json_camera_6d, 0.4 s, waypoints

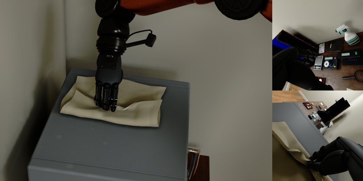R -54 33 943, -7 86 51, -9 50 -86, 0, tips 12 30 105, 18 43 106, 3 41 106, -11 38 102. L 176 296 357, -7 79 61, 79 -33 52, 81, tips 13 10 103, 18 -89 104, 3 -89 105, -11 -90 102. Camera 935, 7 -79 -61
{"right": {"position": [-0.054, 0.033, 0.943], "rotation": [0.993, 0.108, -0.045, -0.094, 0.504, -0.859], "gripper": 0.000, "thumb": [0.012, 0.030, 0.105], "index": [0.018, 0.043, 0.106], "middle": [0.003, 0.041, 0.106], "ring": [-0.011, 0.038, 0.102]}, "left": {"position": [0.176, 0.296, 0.357], "rotation": [-0.613, -0.515, 0.599, 0.787, -0.331, 0.521], "gripper": 0.081, "thumb": [0.013, 0.010, 0.103], "index": [0.018, -0.089, 0.104], "middle": [0.003, -0.089, 0.105], "ring": [-0.011, -0.090, 0.102]}}

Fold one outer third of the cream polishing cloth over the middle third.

{"right": {"position": [-0.055, 0.037, 0.952], "rotation": [0.993, 0.110, -0.045, -0.097, 0.535, -0.839], "gripper": 0.000, "thumb": [0.013, 0.042, 0.101], "index": [0.017, 0.038, 0.103], "middle": [0.003, 0.037, 0.103], "ring": [-0.011, 0.038, 0.102]}, "left": {"position": [0.176, 0.297, 0.357], "rotation": [-0.613, -0.515, 0.599, 0.787, -0.331, 0.521], "gripper": 0.081, "thumb": [0.013, 0.010, 0.103], "index": [0.018, -0.089, 0.104], "middle": [0.003, -0.089, 0.105], "ring": [-0.011, -0.090, 0.102]}}
